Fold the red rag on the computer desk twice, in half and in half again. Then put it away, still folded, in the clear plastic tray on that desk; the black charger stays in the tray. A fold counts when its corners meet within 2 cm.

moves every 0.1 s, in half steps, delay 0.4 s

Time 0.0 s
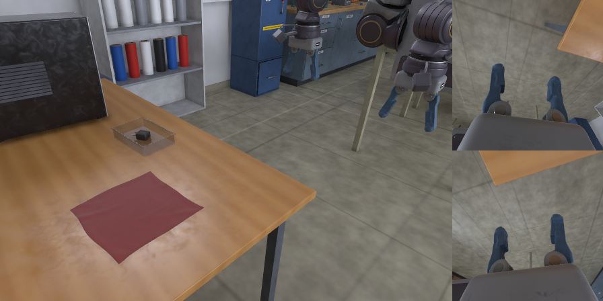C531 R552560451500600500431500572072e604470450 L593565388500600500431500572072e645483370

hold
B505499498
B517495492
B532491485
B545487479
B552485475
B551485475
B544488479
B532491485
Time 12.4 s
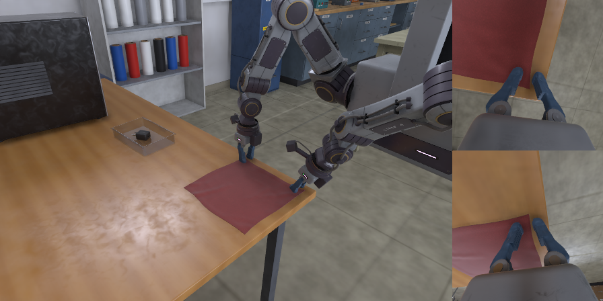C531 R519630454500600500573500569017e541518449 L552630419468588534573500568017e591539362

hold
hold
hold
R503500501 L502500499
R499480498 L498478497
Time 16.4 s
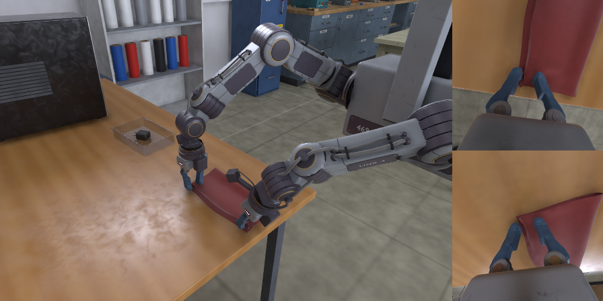C531 R480629418500600500573500568022e529537437 L514628383469589534574500567022e588553356

R475498489489500513500 L489498476489496513500
R464498486485500518500 L483498466485494518500
R464492486483500519500 L484492463484494516500
R474470492487500514500 L490468474488494511500
R490446494493494508522 L502444483e517460490
R512444493502476503500 L529432483497490495500e530442480
R532458491507454500500 L559436478499486487500
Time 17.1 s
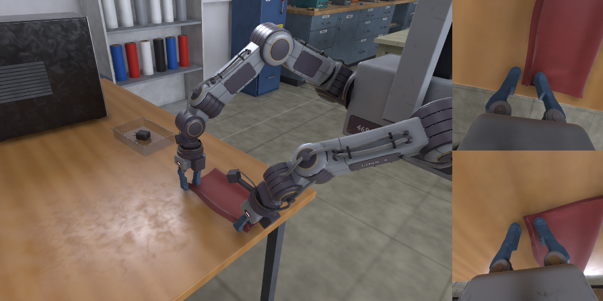C531 R476629417493600494573509568022e528537438 L512628379462588528572509569022e588551355

R548478486510436501500e536472470 L584446470500480479500
R554490485512428500500 L596456466500478477500
R557498486512424500500 L602464464499476475500
R555502487512424500500 L602468464498476476500
R555506487511422498500 L604470463497474474500
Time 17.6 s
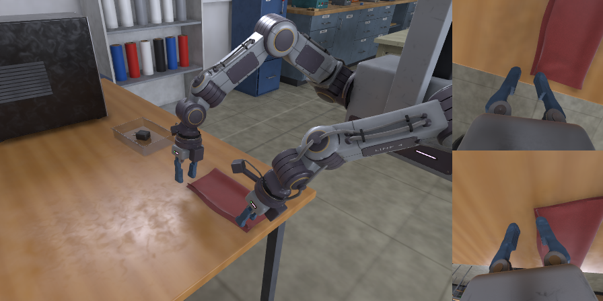C531 R477620415489599491561514578036e533531438 L517617374460589522567512573022e595540351

R557508486511422498500 L603472462495474475500
R557506486510422497500 L603472462495474475500
R557506486510422497500 L603472462495474475500
R557506486510422497500 L604472463496474477500
R557508486509422495500 L604472463494472478500
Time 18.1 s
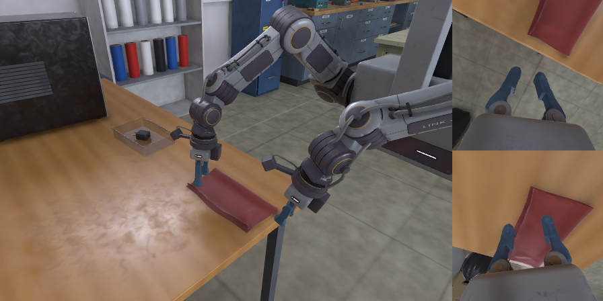C531 R488620412493600494511507599044e541528430 L537610367472595514555504584022e607527345

R557508486509424495500e529496479 L603472462492472479500
R552508486506428494500e521490492 L599474464492474479500
R537504492504448495500e513490502 L571480475494482482500
R520502495e505494504 L539490487
L514496496499496494500
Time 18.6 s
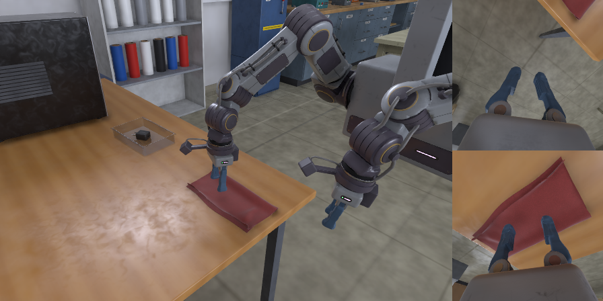C531 R500622409497600498456501590044e548527424 L558604359484598507538500593022e621519342

hold
L502500499
R500500500500500500500
hold
R497500502500500500460 L493502504501502502478
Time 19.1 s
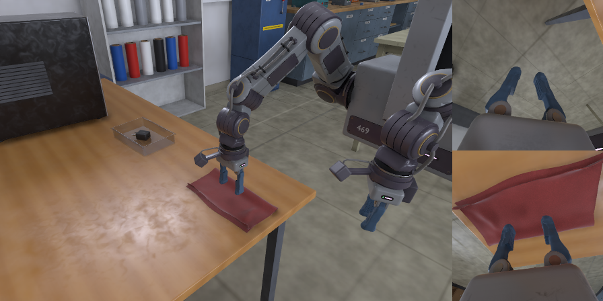C531 R506622408500600500432500574044e550526424 L569601355492600503529500596022e626516342

R485500513500500500460 L464516521506512506500
R470502524500500500460 L430530543511522512500
R457502534500500500461 L405542559516530516500
R451500540 L394546568515534519500e417552504
R451500540 L392548569516534521500e419556507
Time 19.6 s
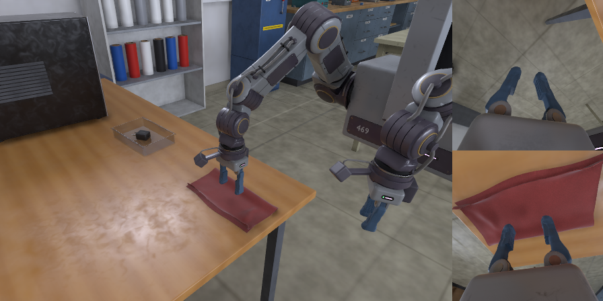C531 R506622408500600500432500574039e549526424 L568601356491600503530499595016e625517342

R453500539 L392548569516534523500e419562512
R453502539 L391548567516534523500
R453502539 L395546565514532524500
R455504535 L400544562512530525500
R459506533 L407544558512528525500
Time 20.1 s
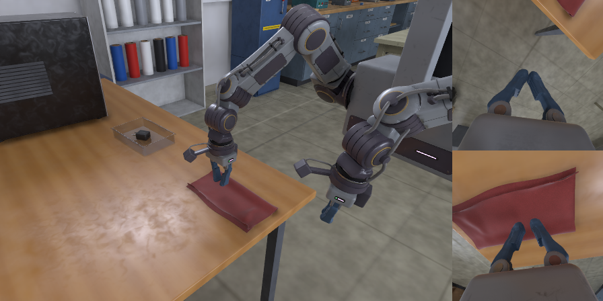C531 R496623416500600500432500573000e543528428 L547611369482597517551494586000e608527344

R462510526 L415544549510524522500
R464516521 L423544539508520521500
R468528509 L441548522505514516500
R473540497 L459550505
R478534485 L471540489
